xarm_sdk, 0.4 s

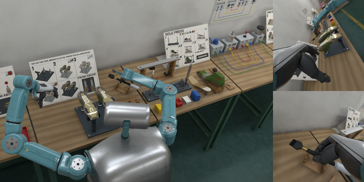R 708 -274 93, 30 23 -93, 58 -82 -2, 8, tips 15 33 124, 21 57 125, 4 56 126. L 515 259 293, 0 0 -100, -42 91 0, 85, tips 15 3 125, 21 -97 125, 4 -97 125. Base. Camera -572 400 1433, 60 -38 -70, -45 -89 9
right.set_servo_cartesian([707.6, -273.9, 93.2, -179.1, -22.2, 35.0])
right.set_gripper_position(73)
right.move_thumb(14.6, 33.3, 124.4)
right.move_index(20.7, 57.1, 124.6)
right.move_middle(4.1, 56.1, 125.9)
left.set_servo_cartesian([514.6, 259.3, 292.7, 179.9, 0.0, -155.2])
left.set_gripper_position(755)
left.move_thumb(15.4, 3.1, 124.6)
left.move_index(20.8, -96.9, 125.4)
left.move_middle(3.6, -97.5, 125.2)
base.move(0.0, 0.0, 0.0)

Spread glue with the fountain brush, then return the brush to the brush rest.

right.set_servo_cartesian([707.8, -274.0, 91.3, -178.8, -22.2, 34.8])
right.set_gripper_position(0)
right.move_thumb(17.9, 49.3, 119.4)
right.move_index(20.7, 46.6, 120.9)
right.move_middle(4.0, 51.5, 124.0)
left.set_servo_cartesian([514.6, 259.5, 292.4, 179.9, 0.0, -155.2])
left.move_thumb(15.3, 3.1, 124.5)
left.move_index(20.7, -96.7, 125.4)
left.move_middle(3.6, -97.6, 125.0)
base.move(0.2, 0.0, 0.0)
